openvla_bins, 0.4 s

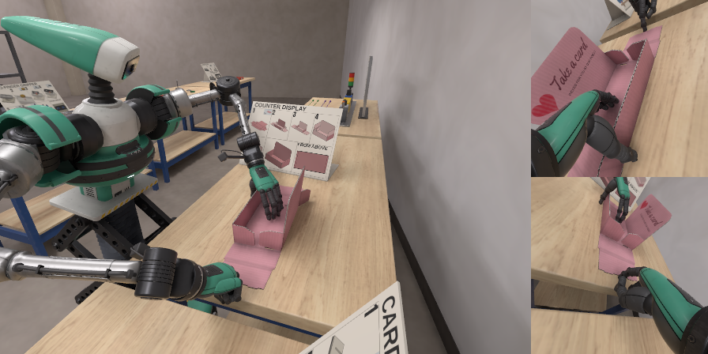R -95 268 589, 7 87 49, 63 -41 65, 0, tips 33 78 95, 27 104 123, 5 40 64, -10 37 59, -22 37 55. L -13 101 914, 2 90 44, -49 -37 79, 96, tips 15 7 123, 21 -106 124, 4 -106 125, -13 -107 122, -28 -103 103. Base. Camera 497, -1 -90 -43

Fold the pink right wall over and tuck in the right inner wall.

129 122 126 144 133 116 0 128 128 128 129 131 127 128 128 128 128 128 128 128 128 128 128 128 128 128 128 128 223 128 128 128 128 128 128 128 128 128 128 128 128 128 128 128 128 128 128
